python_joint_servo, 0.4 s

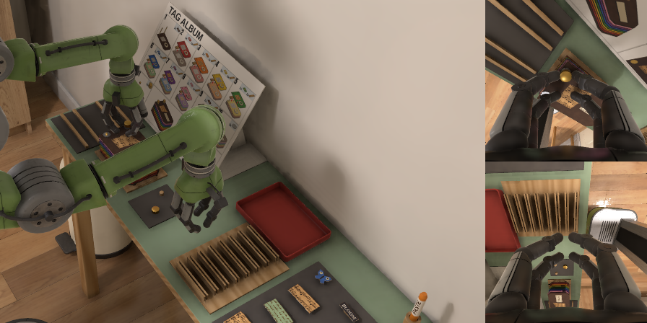R joints 1 -27 85 44 135 128 -51, 476 -204 161, 0 0 -100, -100 -7 0, 7, tips 19 -12 146, 18 12 147, -18 12 147, -18 -12 147. L joints 2 -16 83 17 32 -101 161, 505 212 77, 0 0 -100, 67 -75 0, 15, tips 19 15 147, 18 -17 147, -18 -15 146, -18 15 146. Torso joints 789. Base. Camera -11 -1001 1239, 43 58 -70, 84 -53 8
right.servo_j([0.018, -0.463, 1.486, 0.763, 2.349, 2.229, -0.882])
right.gripper.move(0.007)
right.move_thumb(0.019, -0.012, 0.146)
right.move_index(0.018, 0.012, 0.147)
right.move_middle(-0.018, 0.012, 0.147)
right.move_ring(-0.018, -0.012, 0.147)
left.servo_j([0.036, -0.275, 1.450, 0.293, 0.551, -1.766, 2.811])
left.gripper.move(0.015)
left.move_thumb(0.019, 0.015, 0.147)
left.move_index(0.018, -0.017, 0.147)
left.move_middle(-0.018, -0.015, 0.146)
left.move_ring(-0.018, 0.015, 0.146)
torso.move(0.789)
base.move(0.000, 0.000, 0.000)

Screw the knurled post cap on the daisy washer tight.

right.move_index(0.018, 0.011, 0.147)
left.servo_j([0.036, -0.275, 1.449, 0.294, 0.551, -1.766, 2.807])
left.move_thumb(0.018, 0.015, 0.147)
left.move_index(0.018, -0.017, 0.146)
left.move_middle(-0.018, -0.008, 0.147)
left.move_ring(-0.018, 0.008, 0.147)
